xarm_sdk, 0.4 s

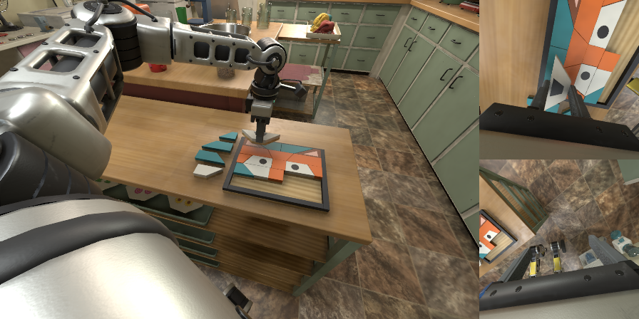R 479 -237 314, 0 0 -100, 0 -100 0, 110. L 485 279 89, 0 0 -100, -90 -43 0, 36. Base. Head 39 46. Camera 103 51 434, 54 44 -72, 63 -78 0
right.set_servo_cartesian([478.9, -236.5, 314.0, -180.0, 0.0, 0.0])
right.set_gripper_position(850)
left.set_servo_cartesian([484.9, 278.9, 88.5, 179.9, 0.0, -64.8])
left.set_gripper_position(280)
base.move(0.0, 0.0, 0.0)
head.move(38.9, 45.9)

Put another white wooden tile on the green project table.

right.set_servo_cartesian([479.0, -236.6, 314.0, -180.0, 0.0, 0.0])
left.set_servo_cartesian([534.5, 362.3, 79.4, 180.2, 0.1, -64.8])
left.set_gripper_position(210)
head.move(38.7, 45.9)
